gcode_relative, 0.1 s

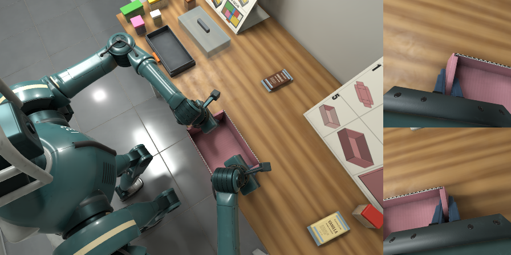R 490 -276 835, 55 -7 -83, -11 -99 2, 9. L 505 -51 823, 48 -4 -88, -8 -100 0, 9. Base. Camera 284 -287 1579, 17 32 -93, 82 -57 -5

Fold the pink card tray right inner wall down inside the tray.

T1 G91 G1 X0.0 Y-0.1 Z-4.7 A0.0 B0.0 C0.0 S6.1
T2 G91 G1 X0.0 Y0.0 Z0.0 A0.0 B0.0 C0.0 S5.7
